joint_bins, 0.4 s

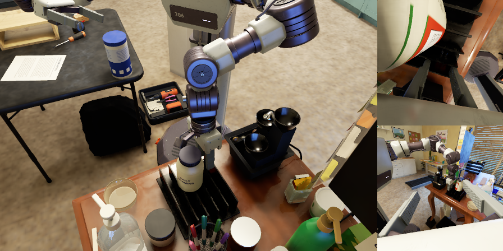R joints 40 61 -3 110 -66 50 -131, 433 -206 1234, 4 99 -12, 94 0 34, 104. L joints 108 26 -121 90 -70 8 111, 574 226 962, 10 12 -99, -64 -75 -16, 44. Torso joints 751. Camera 1021 367 1651, -60 -26 -75, -40 92 0

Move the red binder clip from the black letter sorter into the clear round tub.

128 128 128 128 128 128 128 255 124 127 127 127 131 125 122 107 128
